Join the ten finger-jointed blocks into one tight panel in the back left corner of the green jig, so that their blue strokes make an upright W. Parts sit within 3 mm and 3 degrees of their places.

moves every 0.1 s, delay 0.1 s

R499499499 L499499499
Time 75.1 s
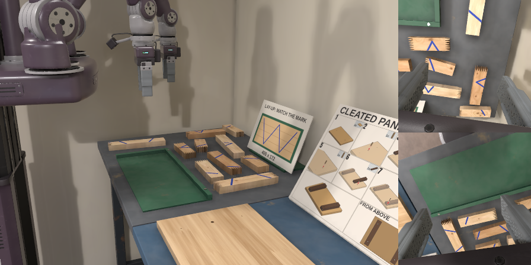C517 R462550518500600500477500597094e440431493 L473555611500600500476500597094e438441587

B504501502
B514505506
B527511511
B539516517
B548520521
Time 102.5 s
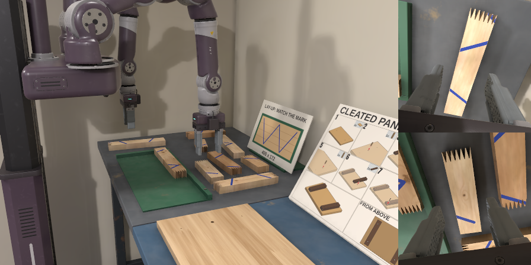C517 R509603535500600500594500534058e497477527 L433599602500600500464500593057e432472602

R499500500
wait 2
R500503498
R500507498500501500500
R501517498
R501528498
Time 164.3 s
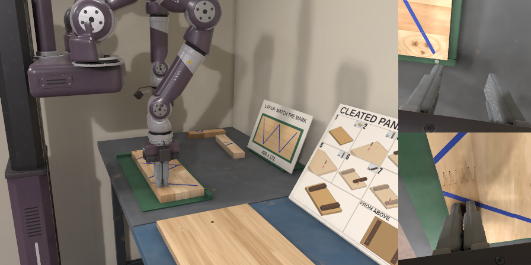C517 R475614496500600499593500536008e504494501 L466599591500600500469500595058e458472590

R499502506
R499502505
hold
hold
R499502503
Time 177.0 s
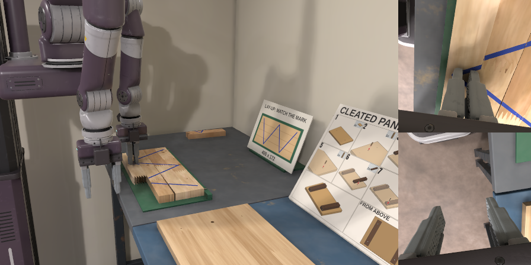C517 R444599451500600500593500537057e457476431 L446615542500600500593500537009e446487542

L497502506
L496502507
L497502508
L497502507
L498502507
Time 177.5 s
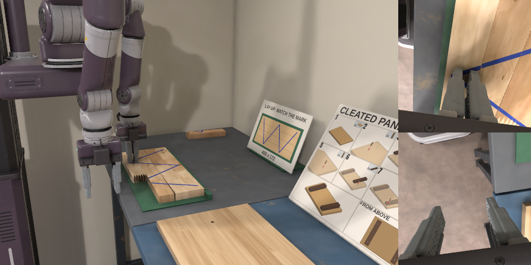C517 R444599451500600500593500537057e457476431 L445615545500600500593500537009e447487544

L498502507
hold
hold
hold
hold
L499496501
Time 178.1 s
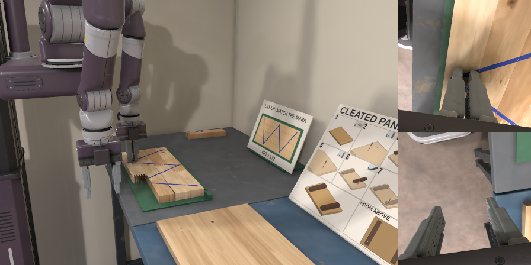C517 R444599451500600500593500537057e457476431 L445615546500600500593500537009e447487545

L500488502
L504476507500497500500
L509470517500492500532
L518476533500484500500
L526487548500477500538
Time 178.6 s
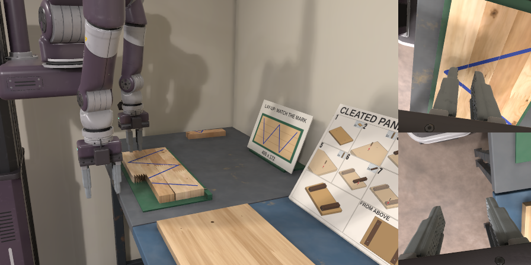C517 R444599451500600500593500537057e457476431 L449604554500600500588500548041e448477554

L532495556500474500500
L533498559500473500500
L533499558500473500500
L532499556500473500500
L531499557500473499500
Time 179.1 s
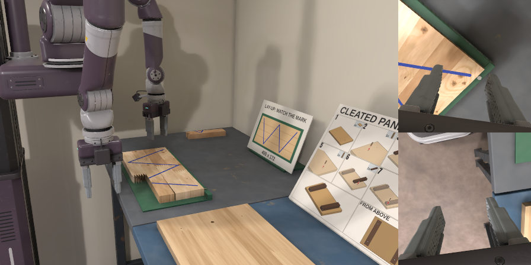C517 R444599451500600500593500537057e457476431 L466603583499600499555501583058e453477582

L532499561501472499500
L533499562501471500500
L533499562501471500500
L534499562501471499500
L534499561501472499500
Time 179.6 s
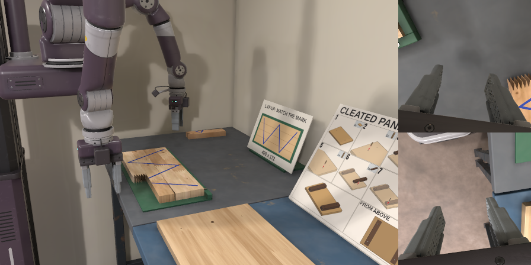C517 R444599451500600500593500537057e457476431 L484603615500600499506501600058e453484602

L531499558501474500500
L528499552501476500500
L520499538501482499500
L511499522502490499500
L505499510502496499500
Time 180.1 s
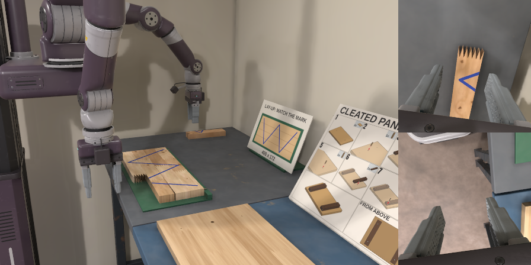C517 R444599451500600500593500537057e457476431 L496603638499600499470501595058e453498612

L501499503
hold
hold
hold
B507500500
B519500500
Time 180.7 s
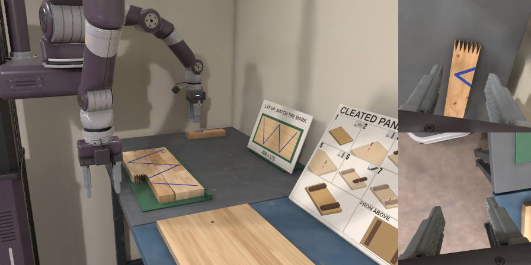C517 R444599451500600500593500537057e458476432 L497603638500600500469500595058e454498612

B530500500
B532500500
B524500500
hold
hold
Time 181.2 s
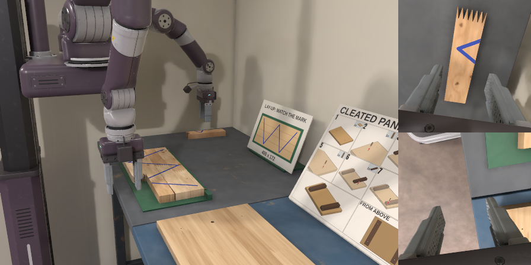C517 R458599457499600500593501537057e469476436 L511605644499600500469500595058e465498617

hold
hold
hold
hold
hold
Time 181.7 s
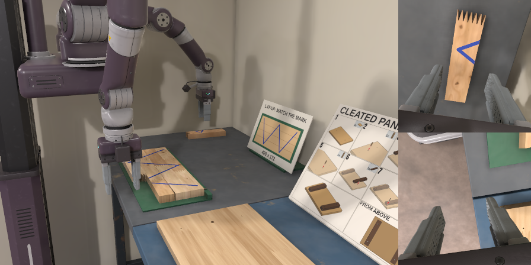C517 R456599456500600500593500537057e469476436 L509603643500600500469500595058e465498617

hold
hold
hold
L498503499
L498508498
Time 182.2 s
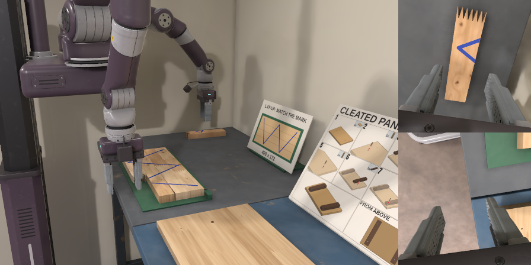C517 R456599456500600500593500537057e469476436 L509603643500600500469500595058e465498617

L498518497
L497526497
L497531498
L498531499
L499522500
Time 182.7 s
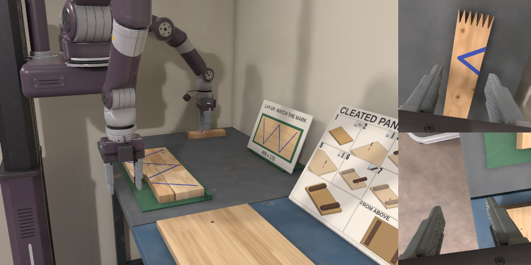C517 R456599456500600500593500537057e469476436 L508616642499600500469500595058e465511616

L499512500500500499460
L500503501500500499460
L499500500500500500460
L499500500500500500490
L499500500500500500490
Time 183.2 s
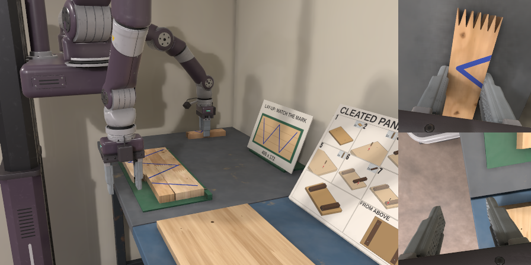C517 R456599456500600500593500537057e469476436 L508620642500600500469500595042e464515616

L499500500500500500490
hold
L499499500
L498495500
L498488500
L499475500e506469504
Re500500502 L499464498e507457503
